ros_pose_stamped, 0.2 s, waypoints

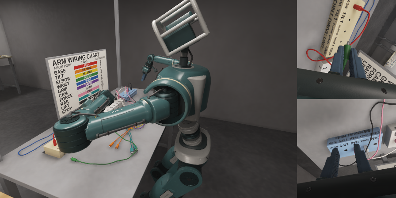R 446 -581 193, 34 0 -94, 0 100 0, 30. L 478 187 171, 71 3 -70, 69 16 71, 12. Base. Camera -63 753 598, 30 -87 -39, -94 -33 3
right_pose: {position: {x: 0.4459, y: -0.5809, z: 0.1932}, orientation: {x: 0.001, y: 0.985, z: 0.001, w: 0.175}}
right_gripper: {position: 0.0299}
left_pose: {position: {x: 0.4781, y: 0.1874, z: 0.1707}, orientation: {x: 0.595, y: 0.705, z: 0.260, w: 0.286}}
left_gripper: {position: 0.0123}
base: {forward: 0.0000, left: 0.0000, turn_left: 0.000}

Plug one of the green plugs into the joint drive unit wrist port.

right_pose: {position: {x: 0.4465, y: -0.5805, z: 0.1933}, orientation: {x: 0.002, y: 0.984, z: 0.001, w: 0.178}}
left_pose: {position: {x: 0.5009, y: 0.1769, z: 0.1695}, orientation: {x: 0.464, y: 0.792, z: 0.210, w: 0.336}}
left_gripper: {position: 0.0004}
base: {forward: 0.0000, left: -0.0001, turn_left: 0.000}
